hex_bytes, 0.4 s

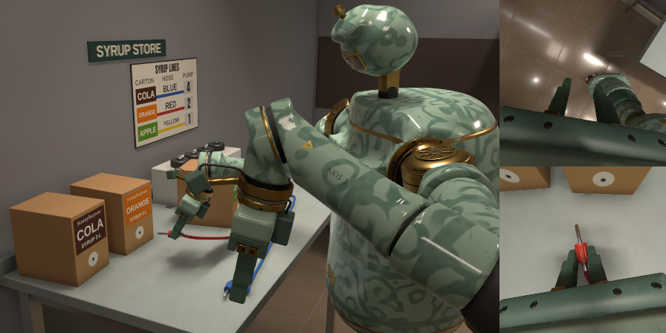R -192 521 1178, -47 88 5, 13 1 99, 16. L -8 326 571, -20 98 5, 17 -1 98, 35. Base. Camera 1460, 0 28 96, 100 -1 0

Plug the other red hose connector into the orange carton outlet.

959922A086707FBAF6FF1800800800800800800AD9800800800
